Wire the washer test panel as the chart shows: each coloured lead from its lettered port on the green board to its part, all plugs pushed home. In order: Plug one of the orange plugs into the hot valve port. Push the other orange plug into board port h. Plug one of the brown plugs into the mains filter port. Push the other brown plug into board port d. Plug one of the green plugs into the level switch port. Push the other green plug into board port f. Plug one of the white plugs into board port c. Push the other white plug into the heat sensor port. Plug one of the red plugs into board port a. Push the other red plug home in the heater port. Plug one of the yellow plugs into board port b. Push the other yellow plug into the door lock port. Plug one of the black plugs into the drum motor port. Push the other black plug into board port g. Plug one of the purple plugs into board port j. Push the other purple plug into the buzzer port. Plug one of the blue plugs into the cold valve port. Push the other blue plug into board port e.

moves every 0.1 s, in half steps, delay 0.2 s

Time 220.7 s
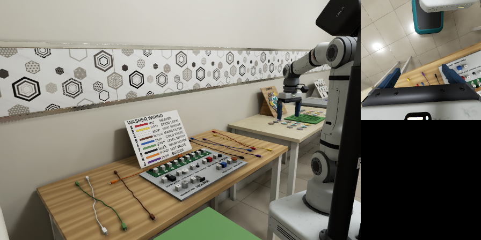C514 R638571533501600499407501462110e637494443

hold
B502500502
B509500507
B518500515
B526501525
B534501535
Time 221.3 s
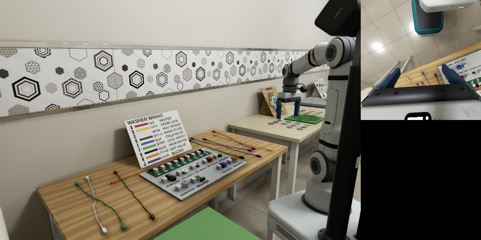C514 R635571538501600500408501461110e635494446

R498500499 B541501542
B548502550
B551502554
B554503558
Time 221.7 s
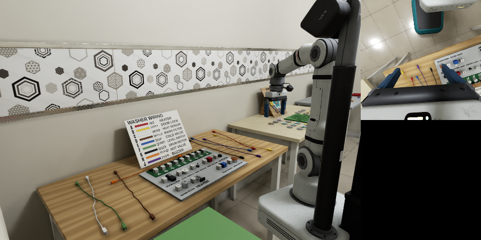C514 R620571550501600500411501455110e627494460

B554504560
B553505559
B549505557
B544506549
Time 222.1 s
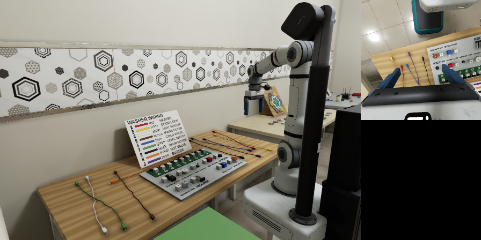C514 R596572567502600500417501444110e614494478

B538507539
B530507529
B522508515
R504498499 B513509501
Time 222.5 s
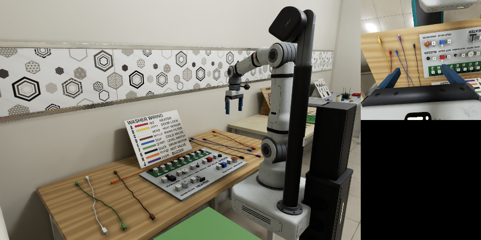C514 R572572577502600500426501433110e603494491

hold
hold
hold
hold
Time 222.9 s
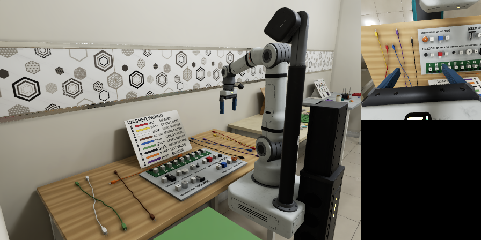C514 R571571579502600500426501433110e601494493

hold
R460512485495512497460 B500500500
R422526470491522492460
R399534465487528490460
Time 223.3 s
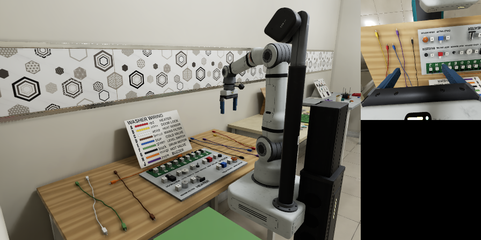C514 R569572578502600499424501436110e600494494

R400534464485528491460
R399532463487528493460
R395532458485530494460
R392534458485530494460
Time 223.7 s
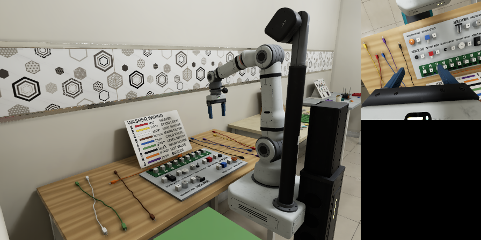C514 R548579570508599489412502452078e593495503

R392536460483528495460
R393538462485528497466
R398538461485530497500
R401536461483530498500
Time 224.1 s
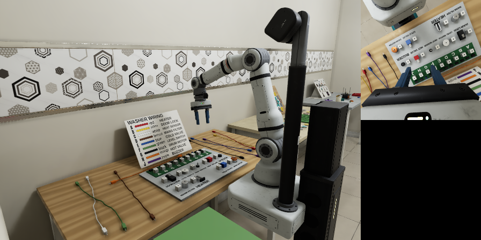C514 R523587561509596475404502473038e581498512

R399534460483530498500
R396536462484528500500
R396534462484528500500
R398532461483530501500
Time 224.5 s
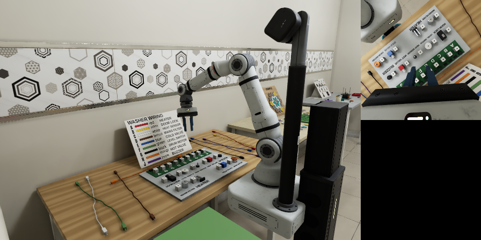C514 R502595552504593463400502493026e568504519

R399532460482530504500
R399532460484530505500
R397532459485530504500
R395534461484530502500
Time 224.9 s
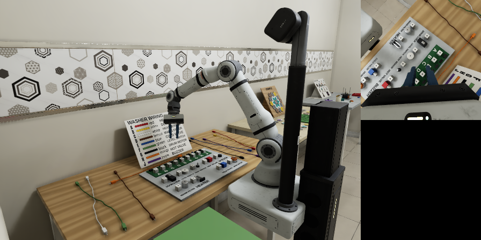C514 R484600545496588454401502511026e556511524

R396536462484530505500
R396536462483530508500
R396534462485530507500
R397532464485530507500
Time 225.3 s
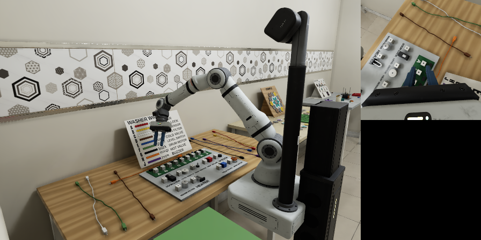C514 R459608536482582445406502534026e544519526

R397530467485530510500
R400530467486530511500
R400532464487530510500
R403540464486530511500
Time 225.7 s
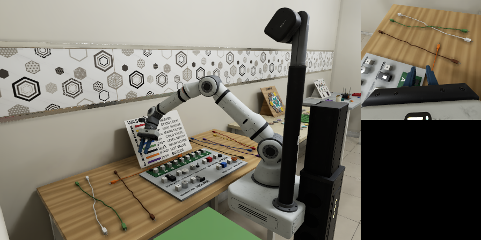C514 R441614530468576443413502550026e534528526

R408552468486530511500
R422572472487528513500
R437582476489526511500
R464558487492518509500
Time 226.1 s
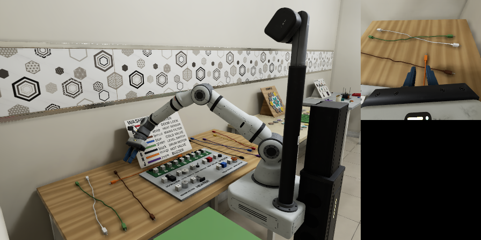C514 R422625523452567444425502566026e525538524

R486522496
hold
hold
R486514488501504502500
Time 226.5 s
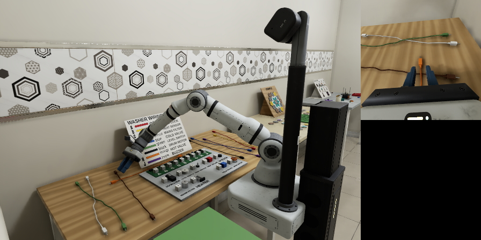C514 R418632521445563445430502572026e522543524

R472528474501506502500
R467536465502506499500
R471532470502506499500
R477526477
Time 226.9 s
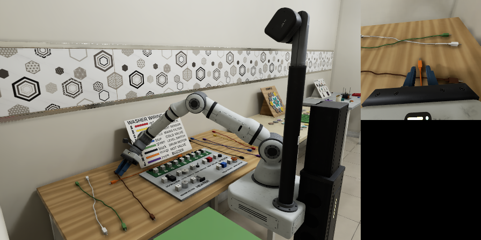C514 R413637516444564447433501574026e518547521

R482526481
R487520490
R493514498
R497506500
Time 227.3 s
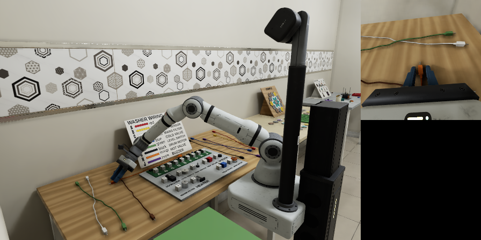C514 R409643513443564449434501575026e515551519

hold
R499504498500500500474
hold
hold
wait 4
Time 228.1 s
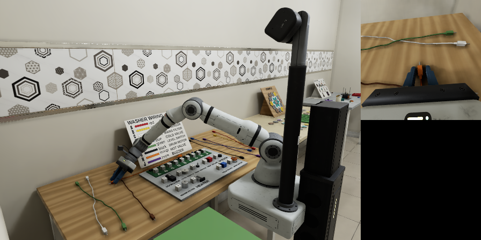C514 R409643513443564448434501575026e515552519

hold
hold
hold
hold
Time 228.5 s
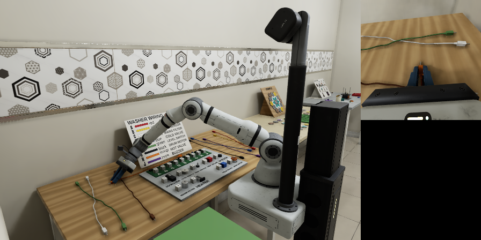C514 R409643513443564448434501575012e515552519

hold
R504476502503494498500
R510446503506484498500
R519422505512474499500
R530422509516470498500
R530426509520468499500
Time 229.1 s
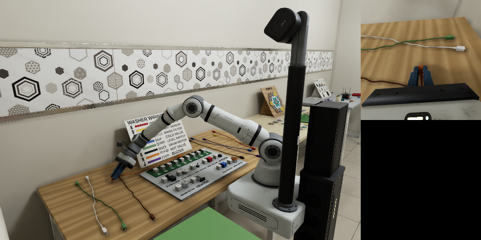C514 R412632513450567445425498566012e517547519

R530432509523466500500
R534446511524466501500
R540460515524468501500
R550474519523468500500
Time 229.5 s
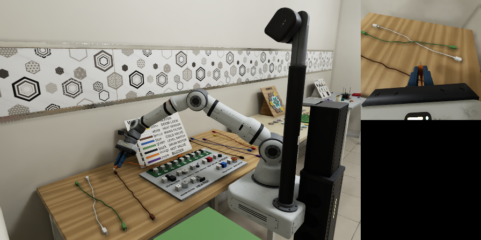C514 R417620515461575446413489548012e522540519

R557486521524468499500
R560494521524468499500
R562496520523468500500
R562500520523468500500
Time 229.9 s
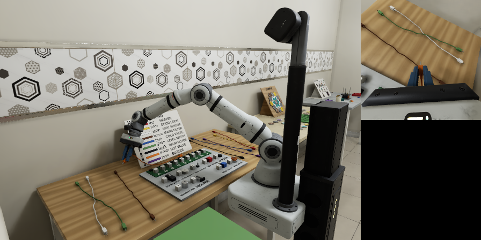C514 R429617519473584453405482524012e527533518

R561500523522468503500
R560500524522466505500
R560498524522466505500
R559500523521468507500
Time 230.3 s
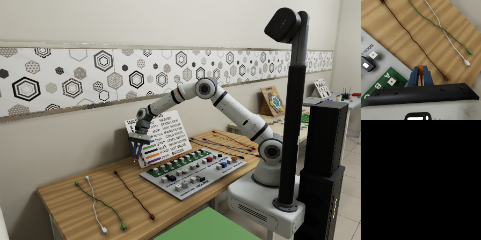C514 R443617524481591462403478495012e533525517

R557500521519468508500
R561500523519466511500
R564500523519466511500
R567500523518468514500
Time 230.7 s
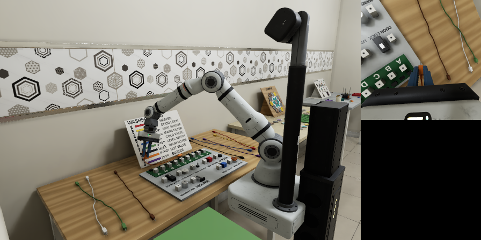C514 R454617528483594470408474472012e541518516

R567500523518468514500
R564498523517468515500
R560498521518468516500
R558498518518470516500
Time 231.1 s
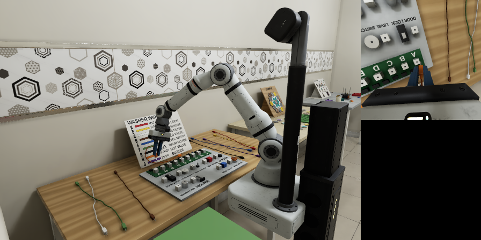C514 R470617534478595478422470445012e551510514

R558498518518470516500
R558498518518470516500
R560498521521470517500
R562498520521470517500
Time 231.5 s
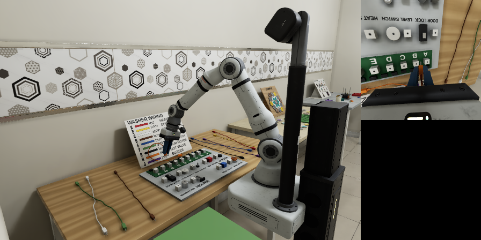C514 R482617538470594485440470426012e562504513

R562498520522472515500
R563500522521472514500
R564500523523470513500
R567500526524470511500
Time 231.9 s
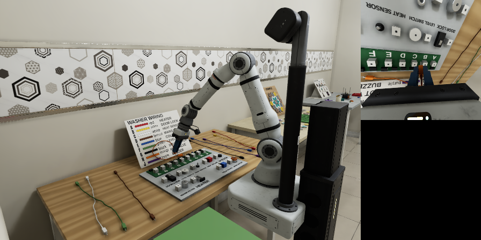C514 R495617543462592493461477411012e573500510

R570500527524470511500
R572500527521468511500
R575500527520466509500
R577500526519466511500
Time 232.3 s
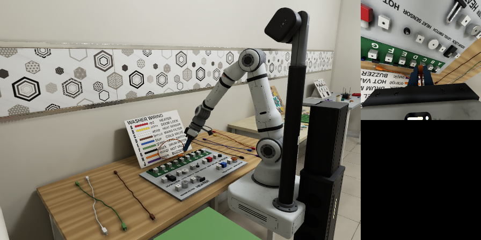C514 R510617549455589498483489402012e582497508

R580502526516466513500
R578510528511468517500
R571520525508470519500
R556538519503474520500
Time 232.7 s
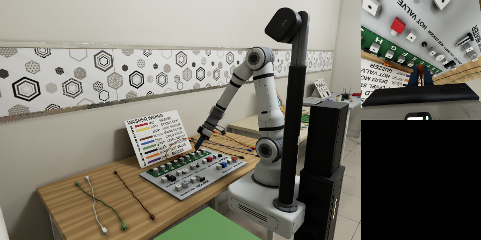C514 R524618554447585496504498400012e589496509

R538552513501478520500
R519546508
R507530502
hold
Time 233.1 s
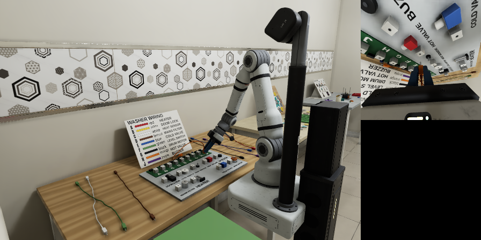C514 R533627557438577488519500402012e588500523

R502504499
hold
hold
R499500498
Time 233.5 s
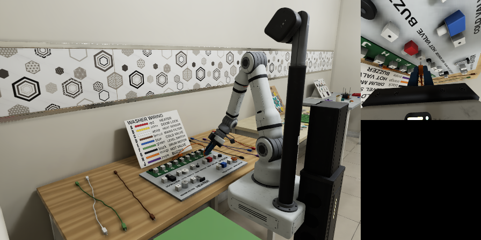C514 R533628557438578488519501402012e587500524

R499504498
R498510497
R496512498
R499510498
R500510500
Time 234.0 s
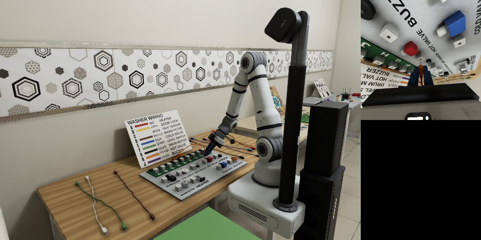C514 R533630556438578488519501402012e586501526

R502510499
R500510500
R500510500498498501500
R500512500
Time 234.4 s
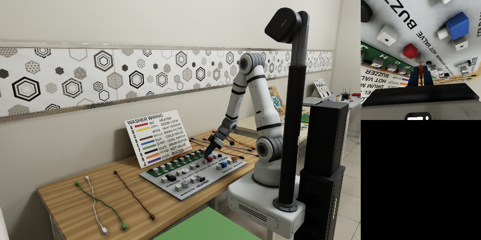C514 R533632556438578489519501402012e585502528

R500514500500500500500
R500514500
R500516500
R498518501
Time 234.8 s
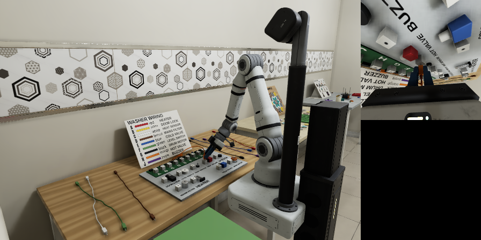C514 R533633556437577488519501402012e584503530

R498518501
hold
hold
R498502501500500497500
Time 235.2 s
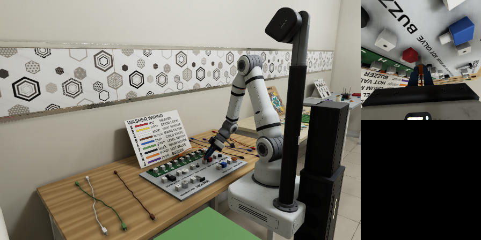C514 R533634556436576488519501402012e584504532

hold
hold
hold
hold
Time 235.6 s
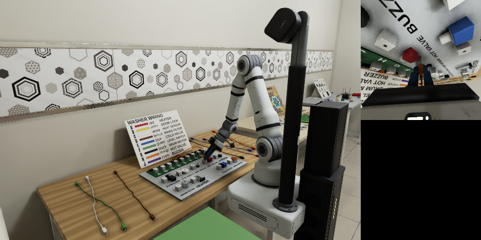C514 R533634556437577488520501402012e584504531

hold
R500500500
R500498500500500497515
R500498500500500497514
R500498500500500500500
hold
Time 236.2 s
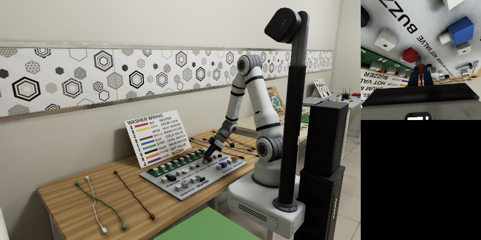C514 R533634556438578488520500402014e584503530

hold
R500500500
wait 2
R511468504501500494500
R521438507501496489500
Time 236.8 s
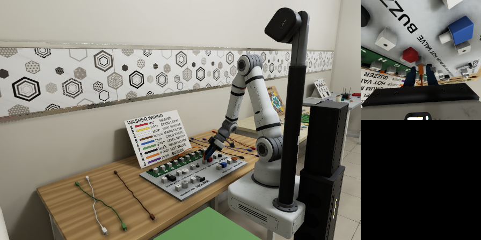C514 R533634557438577488520500402026e584503530

R513426507505492481500
R497436510508490471500
R481452515508488465500
R474466518510484467500
